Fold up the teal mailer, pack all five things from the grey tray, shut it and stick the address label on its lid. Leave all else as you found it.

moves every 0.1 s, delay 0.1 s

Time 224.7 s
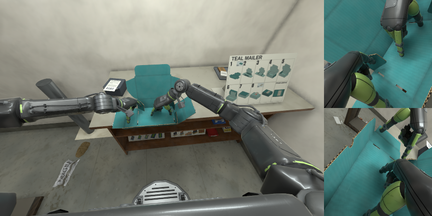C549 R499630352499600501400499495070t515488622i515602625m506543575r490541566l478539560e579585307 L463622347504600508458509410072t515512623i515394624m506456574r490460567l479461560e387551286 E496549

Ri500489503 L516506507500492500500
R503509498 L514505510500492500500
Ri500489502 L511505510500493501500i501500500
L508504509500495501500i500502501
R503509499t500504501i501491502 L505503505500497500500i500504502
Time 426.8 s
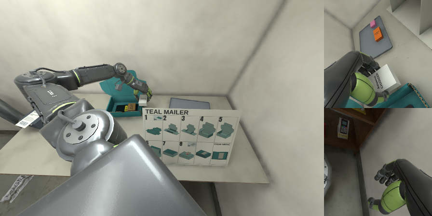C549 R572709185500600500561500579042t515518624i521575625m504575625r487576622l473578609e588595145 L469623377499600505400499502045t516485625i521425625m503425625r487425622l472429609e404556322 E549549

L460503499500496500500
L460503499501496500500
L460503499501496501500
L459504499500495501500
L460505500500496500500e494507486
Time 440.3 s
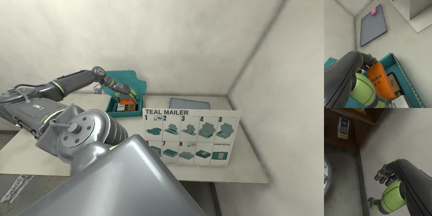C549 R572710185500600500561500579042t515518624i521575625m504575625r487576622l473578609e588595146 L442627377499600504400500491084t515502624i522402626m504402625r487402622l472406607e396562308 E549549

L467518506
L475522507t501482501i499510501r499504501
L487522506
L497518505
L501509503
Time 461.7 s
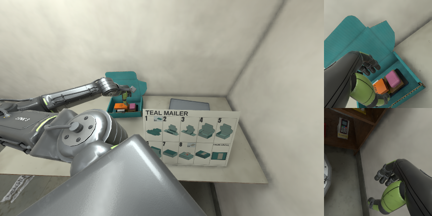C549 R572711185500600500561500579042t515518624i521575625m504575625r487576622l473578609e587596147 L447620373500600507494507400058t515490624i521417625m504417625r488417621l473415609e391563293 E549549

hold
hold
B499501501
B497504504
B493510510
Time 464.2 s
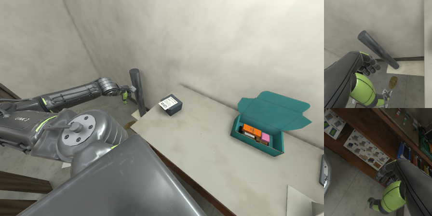C549 R573711185500600500561500579042t515518624i521575625m504575625r487576622l473578609e589596144 L448620373501600507495507400058t515490624i521417625m504417625r488417621l473415609e396562293 E549549

B475532533
B479527527
B484521521
B489515515
B493509509
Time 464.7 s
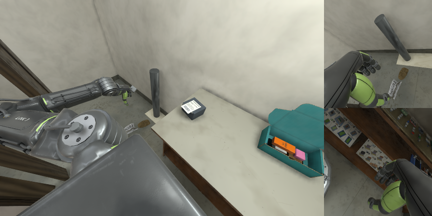C549 R573711185500600500561500579042t515518624i521575625m504575625r487576622l473578609e589596145 L448620373501600507494507400058t515490624i521417625m504417625r488417621l473415609e394563293 E549549

hold
hold
hold
hold
hold
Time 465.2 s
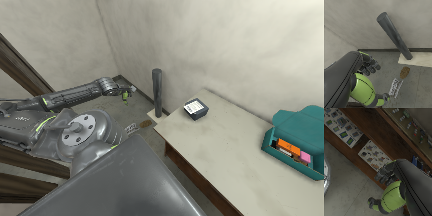C549 R572711185500600500561500579042t515518624i521575625m504575625r487576622l473578609e587596147 L448620373500600507494507400058t515490624i521417625m504417625r488417621l473415609e391563293 E549549

hold
E489499
E464498
E430496
E399494
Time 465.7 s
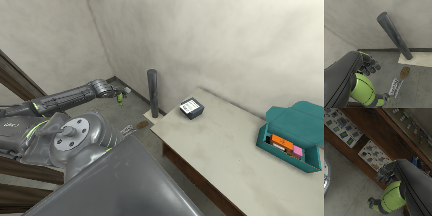C548 R576711191500600500555500584042t515518624i521575625m504575625r487576622l473578609e594597154 L436620368500600507503507400058t515490624i521417625m504417625r488417621l473415609e387563284 E544548

E378493
E372492
E382493
E408494
E444497
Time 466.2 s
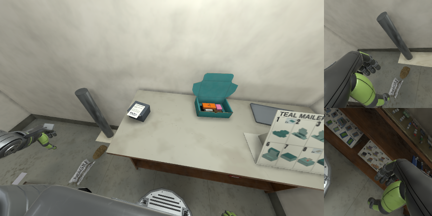C546 R585712242500600500495500600042t515518624i521575625m504575625r487576622l473578609e621597223 L368620304496600505561507421058t515490624i521417625m504417625r488417621l473415609e377563207 E508546

hold
hold
hold
hold
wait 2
R500488503504499500500t500505500i500495500m500495500r500495500l500496500 L503498505500502500500
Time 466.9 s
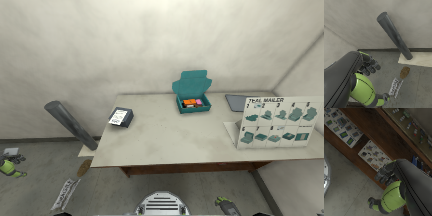C546 R582712254500600500482500598042t515518624i521575625m504575625r487576622l473578609e621597239 L359621285495600505571507430058t515490624i521417625m504417625r488417621l473415609e382563190 E500546

R499476506509498500500 L506496509501503499500
R497469508513496500500l500496500 L508496514501504499500
R494465509516495500500t500508499i500496499 L509496517501505499500
R495462510517495500500t500501500i500499500 L509496518501506499500
R497461511517495500500t501506499i500496499m500498499 L509496517501506499500
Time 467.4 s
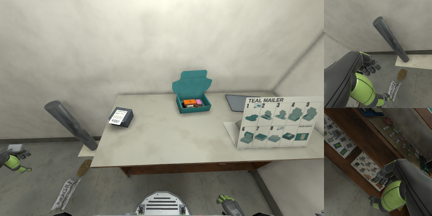C546 R581700257500598518476483596030t515524624i521569625m504570625r487571622l473573609e624592237 L362619290497600506567507426058t515490624i521417625m504417625r488417621l473415609e379563193 E500546

R498461511517495500500t500497501i500502501m500500501 L509496517501506498500
R498461511518495500500m500500501 L508496518501505498500
R496461511518495500500 L509495518501505499500e493502513
R495461510518495500500 L511495518501506499500
R495461511517495500500 L512496517501506499500
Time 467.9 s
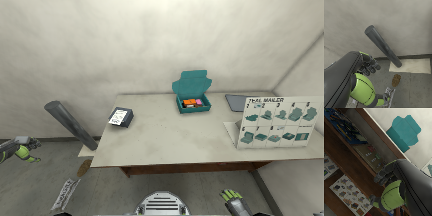C546 R579678264497588548468454583031t515524624i521570626m504570626r487571622l473573609e628584235 L367617300500600508559507419058t515490624i521417625m504417625r488417621l473415609e375562200 E500546

R496461513517495500500 L512496517501506499500
R496461513518495500500 L511496518501506498500
R497462512518495500500 L510495518501505498500
R497463512518495500500 L510495517501505499500
R497465513517496499500 L511495517501506499500
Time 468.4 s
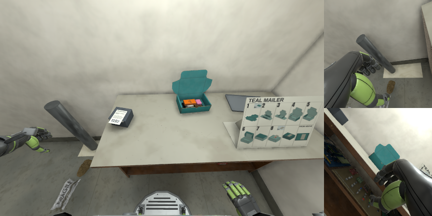C546 R576656271492569572461431561031t515524624i521570626m504570626r487571622l473573609e631578235 L373615309504599510550507413058t515490624i521417625m504417625r488417621l473415609e372561207 E500546

R494469520513501499500 L510495517501506499500
R490473528509506499500e500498507 L509495517502506499500
R485478536504510498500 L510496517502505498500e497500514
R482481541501514498500 L510497517501505498500
R482481544500516498500 L510497518501506499500
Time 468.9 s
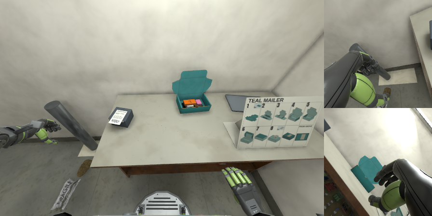C546 R572640284499553585461421548031t515524624i521570626m504570626r487571622l473573609e631576237 L378613318507599512540508409058t515490624i521417625m504417625r488417621l473415609e369560215 E500546

R483480545500516498500 L509496517501506499500
R484480546500515498500 L511496515501506498500
R485481546500515498500 L513496512501506498500
R485480544500516498500e480532525 L516496509501506498500
R485479542499516498500 L518496506500506497500
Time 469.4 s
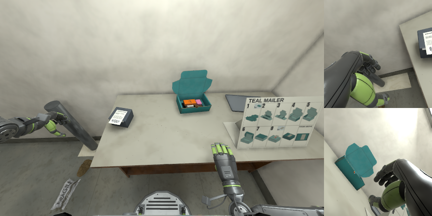C546 R564630308525552581474423558031t515524624i521570626m504570626r487571622l473573609e626588244 L384611326512599512530508405058t515490624i521417625m504417625r488417621l473415609e367558223 E500546

R485480543499515498500 L519497505500506497500
R486484543498513499500 L518497505500506497500
R489493539493506502500e481511529 L519497506501507497500
R493502536487499506500 L520497507501507497500
R496504534485496508500 L520497506500506497500
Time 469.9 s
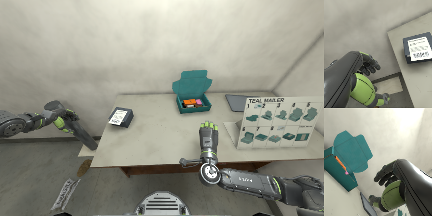C546 R557622330544557570488427567031t515524624i521570626m504570626r487571622l473573609e613602259 L394610329518598511519507402058t515490624i521417625m504417625r488417621l473415609e367557227 E500546

R496504534485496508500 L520497505500506497500
R496504535485496508500 L519497506500506498500
R496504536485496509500 L518497506500507498500
R496504537485496509500e496487522 L518496507501507497500
R496504537485496508500 L517496506501506497500
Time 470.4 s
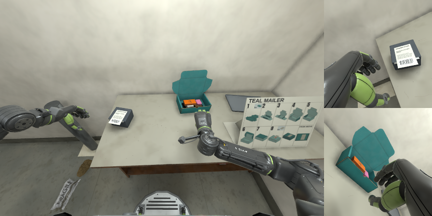C546 R553626349530580552492447585031t515524624i521570626m504570626r487571622l473573609e611598270 L404609333524597508507506400058t515490624i521417625m504417625r488417621l473415609e366555234 E500546

R495504537485496508500 L517496506500506497500
R495504537485496509500 L518496506500506497500
R496505536485496509500 L518497506501506497500
R497505535485496508500 L518497506501506497500
R497505535485496508500e482486527 L519497506500507497500
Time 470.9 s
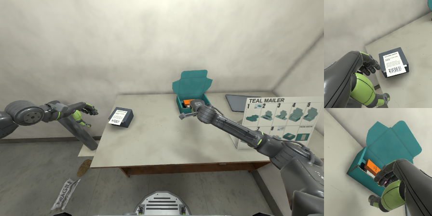C546 R549629369514595528491473596031t515524624i521570626m504570626r487571622l473573609e605592283 L414608337530595506496507400058t515490624i521417625m504417625r488417621l473415609e366554241 E500546

R497504535486497508500 L518497506500507497500
R498503528489498507500 L515497505500505498500
R499502518493498505500 L511497503501503499500
R501501508497499502500
L503498498
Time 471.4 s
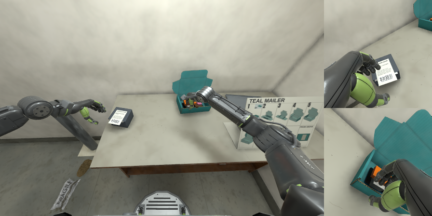C546 R547632384500600506487494599031t515524624i521570626m504570626r487571622l473573609e595586294 L422607340535594502486508401058t515490624i521417625m504417625r488417621l473415609e367553247 E500546

hold
R502500499
hold
hold
R501501499
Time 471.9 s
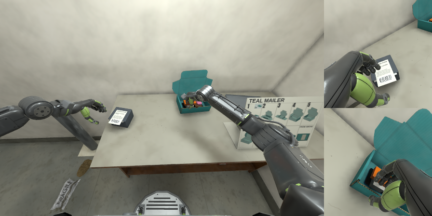C546 R547632385500600506487494599031t515524624i521570626m504570626r487571622l473573609e595586295 L422607340535594503486508401058t515490624i521417625m504417625r488417621l473415609e367553247 E500546

R502502499 L501500497
R502502498 L502501497
hold
L501499499
hold
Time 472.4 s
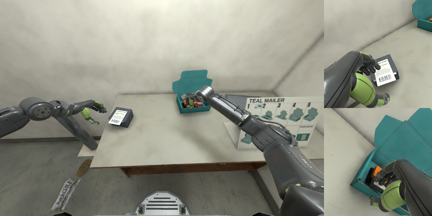C546 R547633385500600506487494599031t515524624i521570626m504570626r487571622l473573609e595587295 L423608339535594503486508401058t515490624i521417625m504417625r488417621l473415609e367553247 E500546

hold
R501503501499500500500
R501510504498500500500
R500517505497500500500
R500521505497500500500
R500519503497500500500
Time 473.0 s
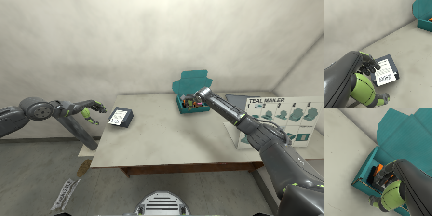C546 R547638387500600502487498599031t515524624i521570626m504570626r487571622l473573609e592587296 L423608339535594503486508401058t515490624i521417625m504417625r488417621l473415609e367553247 E500546

R501514501
R501509500
R502505499
R501502499
hold
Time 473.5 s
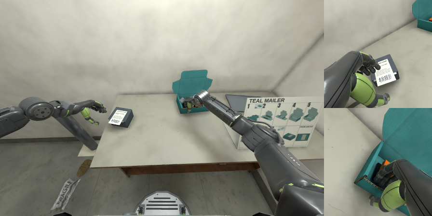C546 R547645387500600500487500599031t515524624i521570626m504570626r487571622l473573609e588590297 L423608339535594503486508401058t515490624i521417625m504417625r488417621l473415609e367553247 E500546

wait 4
R501498498
hold
hold
Rt500502500i500497500m500498500r500499500l500499500
Rt500506500i500493500m500494500r500495500l500495500
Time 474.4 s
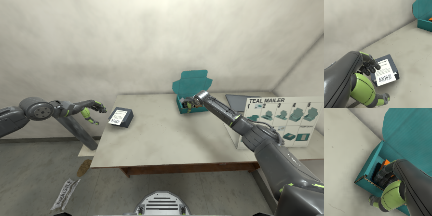C546 R547645387500600500487500599031t515524624i521570626m504570626r487571622l473573609e589590297 L423608339535594503486508401058t515490624i521417625m504417625r488417621l473415609e367553247 E500546

hold
Rt500505500i500493500m500494500r500495500l500495500
Rt500504500i500493500m500494500r500495500l500495500
Rt500504500i500493500m500494500r500495500l500495500
Rt500505500i500493499m500494499r500495500l500494500
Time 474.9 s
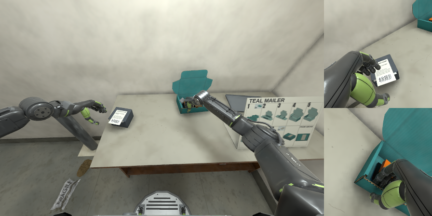C546 R547645387500600500487500599016t515530625i521561626m504561626r487564622l472566609e589590297 L423608339535594503486508401058t515490624i521417625m504417625r488417621l473415609e367553247 E500546

Rt500505500i500493499m500494499r500495500l500494500
Rt500505500i500494500m500494500r500495500l500494500
Rt500505500i500498500m500495500r500495500l500494500
Rt500505500i500500499m500499500r500495500l500494500
Rt500502499i500495498m500499499r500491500l500492500
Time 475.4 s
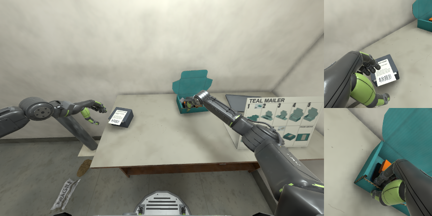C546 R547645387500600500487500599001t515537625i521553627m504553626r487556622l472557610e589590297 L423608339535594503486508401058t515490624i521417625m504417625r488417621l473415609e367553247 E500546

Rt501513495i499491497m500496498
Rt502523490i499486495m500493497r501494498
Rt504530486i498485494m500493497r501495498
Rl501498499
Rt503530486i495485493m501494497
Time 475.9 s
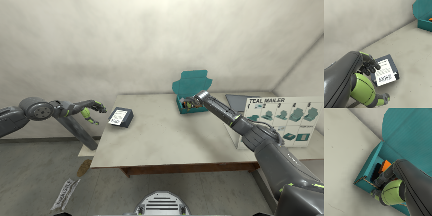C546 R547645387500600500487500599000t516537625i524549625m504550625r487550622l472549610e589590297 L423608339535594503486508401058t515490624i521417625m504417625r488417621l473415609e367553247 E500546

hold
Rr501496498
hold
R499498498
R496498496
R494498494
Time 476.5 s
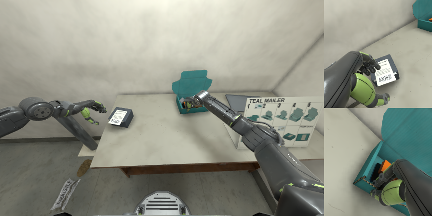C546 R547645387500600500487500599000t516537625i525548625m504550624r487549622l472548609e588590297 L423608339535594503486508401058t515490624i521417625m504417625r488417621l473415609e367553247 E500546

R494498494
R493498492500501500500
R490498490e500499500
R487498488i494485493r501495498l502500500
R485498486500501500500
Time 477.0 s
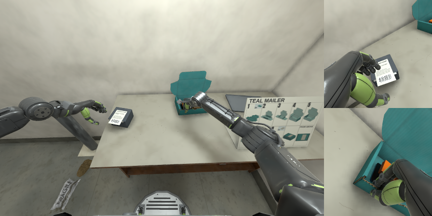C546 R542645384500600500488500599000t516537625i525548625m504549624r487549622l472548609e589590296 L423608339535594503486508401058t515490624i521417625m504417625r488417621l473415609e367553247 E500546

R482498483l501500500
R480497482500501500500
R478498480500502500500
R474499477
R470499475500501500500
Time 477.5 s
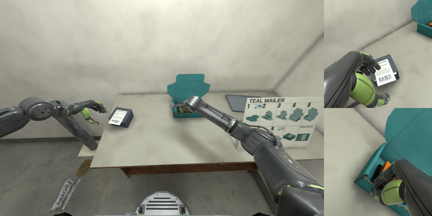C546 R532645375500600500490500600000t516538624i523550626m504550624r487548622l474548609e588593295 L423608339535594503486508401058t515490624i521417625m504417625r488417621l473415609e367553247 E500546

R468499474500502500500t503530486i496482492r501495497l499500500
R468498474500502500500
R468498474500502500500e484506502
R468499473
R467498472499502500500
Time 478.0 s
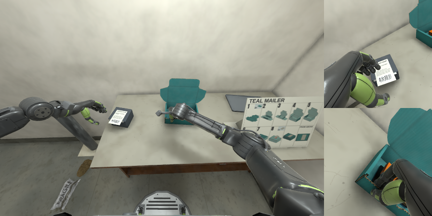C546 R515645362500600501494499600000t516538624i520551626m504550624r487547621l473548609e582598294 L423608339535594503486508401058t515490624i521417625m504417625r488417621l473415609e367553247 E500546

R467498473499502500500
R469498475
R473499477500501500500t503530486i499482493r501498499
R476498479500501500500
R479498482500502500500e482502502
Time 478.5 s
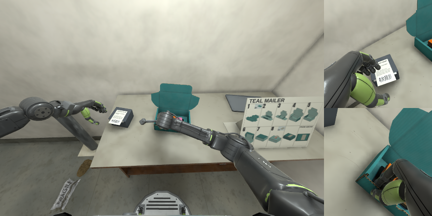C546 R498645348500600500497500600000t516538624i520551626m504549624r487546621l473548609e571603294 L423608339535594503486508401058t515490624i521417625m504417625r488417621l473415609e368553247 E500546

R482499483
R484498486
R486498487
R489498490500501500500
R492498491
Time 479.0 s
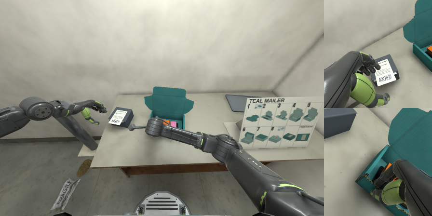C546 R488644341500600500498500600000t515538624i520551626m504549624r487547621l473548609e563605294 L423608339535594503486508401058t515490624i521417625m504417625r488417621l473415609e368553247 E500546

R494498492
R496498493
R498498496
hold
hold
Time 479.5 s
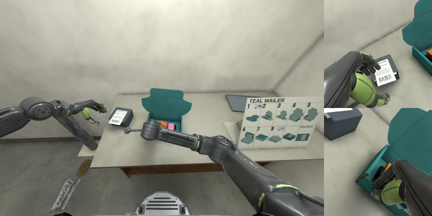C546 R484644337500600500499500600000t515538624i520551626m504549624r487547621l473548609e560606294 L423608339535594503486508401058t515490624i521417625m504417625r488417621l473415609e368553247 E500546

Rt503529487i499484493m500496498r501498499
Rt501515495i500492497m500498499r500499500
Rt500499500i500501500m500501500r500501500
Rt500498500i500503501m500503500r500502500l500503500
Rt500496500i500504501m500504500r500505500l499505500
Rt500490499i500514500m500512500r500514500l499513500
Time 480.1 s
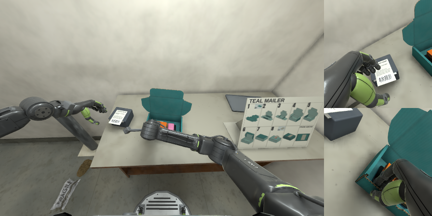C546 R484644337500600500499500600002t515535625i521554627m504551624r488548621l473550609e559606294 L423608339535594503486508401058t515490624i521417625m504417625r488417621l473415609e368553247 E500546

R501499499t500481499i499519499m500518500r499525501l499522501
Rt500486499i500517499r500520500l500519501
Rt500493500i500510499m500512501r500513500
Rl501507499
hold
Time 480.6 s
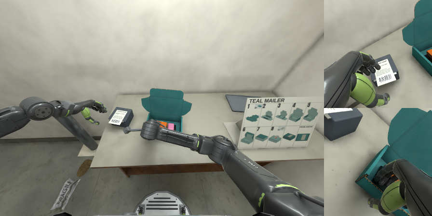C546 R484644337500600500499500600039t515519624i521574626m504572625r487574621l472573610e559606294 L423608339535594503486508401058t515490624i521417625m504417625r488417621l473415609e368553247 E500546

hold
hold
R501492499
R500482498
R501471501
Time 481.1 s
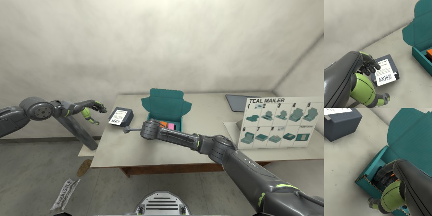C546 R484642337500600500499500600040t515519624i521574626m504574625r487575622l473577609e559606294 L423608339535594503486508401058t515490624i521417625m504417625r488417621l473415609e368553247 E500546

R504463504501501500500
R507461508502502500500e499483513
R510462512503502500500
R512463514503502500500
R511464514503503500500
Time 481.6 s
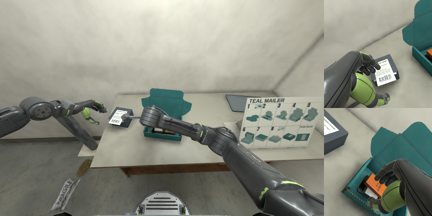C546 R487623342500600504502496600040t515519624i521574626m504574625r487575622l473577609e559599300 L423608339535594503486508401058t515490624i521417625m504417625r488417621l473415609e368553247 E500546

R510464515504503499500e500479512
R509463515504502499500e503471516
R511464518502502500500e507463518
R513466521500503500500e510459517
R516467523498503501500e511458514
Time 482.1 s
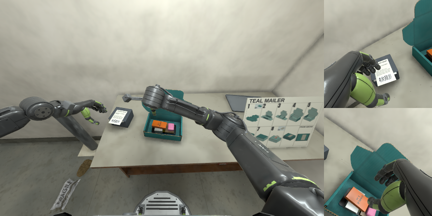C546 R492604351501600509507491599040t515519624i521574626m504574625r487575622l473577609e562585307 L423607339535594503486508401058t515490624i521417625m504417625r488417621l473415609e368553247 E500546

R518468524496502501500e512458510
R519468524495502501500e509463507
R518468525495503500500
R516475528495502501500
R515487533495502501500
